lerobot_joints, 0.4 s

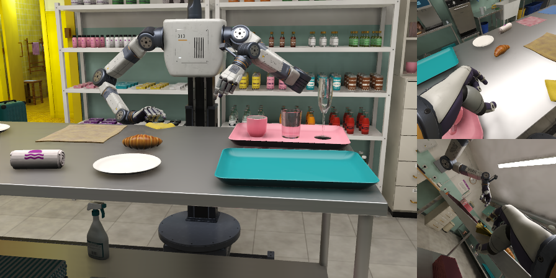R joints -18 53 -35 111 -1 38 14, 331 -110 900, 53 70 -47, 7 52 85, 43, tips 14 7 125, 15 87 126, 6 43 75, -10 40 66, -21 39 60. L joints 25 53 -22 128 61 -73 46, 470 175 1052, -7 -41 -91, -98 18 0, 32, tips 15 -14 124, 15 -79 125, 7 -44 74, -10 -40 66, -21 -39 60. Torso joints 770. Base. Camera 2134 417 1288, -96 -16 -24, -17 99 -1
{"right_j1.pos": -17.8, "right_j2.pos": 53.4, "right_j3.pos": -35.5, "right_j4.pos": 111.1, "right_j5.pos": -0.7, "right_j6.pos": 38.4, "right_j7.pos": 14.2, "right_grip.pos": 45, "right_thumb_x.pos": 14.5, "right_thumb_y.pos": 7.3, "right_thumb_z.pos": 124.8, "right_index_x.pos": 15.1, "right_index_y.pos": 86.9, "right_index_z.pos": 125.5, "right_middle_x.pos": 5.7, "right_middle_y.pos": 43.2, "right_middle_z.pos": 74.7, "right_ring_x.pos": -9.6, "right_ring_y.pos": 39.9, "right_ring_z.pos": 66.5, "right_little_x.pos": -21.2, "right_little_y.pos": 38.7, "right_little_z.pos": 59.9, "left_j1.pos": 25.2, "left_j2.pos": 53.0, "left_j3.pos": -21.5, "left_j4.pos": 128.5, "left_j5.pos": 60.8, "left_j6.pos": -73.0, "left_j7.pos": 46.0, "left_grip.pos": 34, "left_thumb_x.pos": 15.0, "left_thumb_y.pos": -14.3, "left_thumb_z.pos": 124.4, "left_index_x.pos": 15.4, "left_index_y.pos": -79.3, "left_index_z.pos": 125.0, "left_middle_x.pos": 6.6, "left_middle_y.pos": -43.9, "left_middle_z.pos": 73.6, "left_ring_x.pos": -9.7, "left_ring_y.pos": -40.0, "left_ring_z.pos": 65.7, "left_little_x.pos": -21.5, "left_little_y.pos": -39.3, "left_little_z.pos": 59.6, "t1.pos": 770.3, "forward.pos": 0.0, "left.pos": 0.0, "turn_left.pos": 0.0}

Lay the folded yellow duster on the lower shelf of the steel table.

{"right_j1.pos": -14.4, "right_j2.pos": 49.3, "right_j3.pos": -38.7, "right_j4.pos": 111.6, "right_j5.pos": -2.9, "right_j6.pos": 33.7, "right_j7.pos": 14.4, "right_grip.pos": 45, "right_thumb_x.pos": 14.6, "right_thumb_y.pos": 7.0, "right_thumb_z.pos": 124.8, "right_index_x.pos": 15.1, "right_index_y.pos": 87.2, "right_index_z.pos": 125.5, "right_middle_x.pos": 5.7, "right_middle_y.pos": 43.2, "right_middle_z.pos": 74.8, "right_ring_x.pos": -9.6, "right_ring_y.pos": 40.0, "right_ring_z.pos": 66.6, "right_little_x.pos": -21.0, "right_little_y.pos": 38.6, "right_little_z.pos": 59.9, "left_j1.pos": 25.1, "left_j2.pos": 53.0, "left_j3.pos": -21.5, "left_j4.pos": 128.5, "left_j5.pos": 60.8, "left_j6.pos": -73.0, "left_j7.pos": 46.0, "left_grip.pos": 34, "left_thumb_x.pos": 15.2, "left_thumb_y.pos": -14.1, "left_thumb_z.pos": 124.4, "left_index_x.pos": 15.4, "left_index_y.pos": -79.4, "left_index_z.pos": 125.0, "left_middle_x.pos": 6.6, "left_middle_y.pos": -43.9, "left_middle_z.pos": 73.7, "left_ring_x.pos": -9.7, "left_ring_y.pos": -39.9, "left_ring_z.pos": 65.7, "left_little_x.pos": -21.5, "left_little_y.pos": -39.4, "left_little_z.pos": 59.4, "t1.pos": 770.3, "forward.pos": 0.0, "left.pos": -0.2, "turn_left.pos": 0.0}
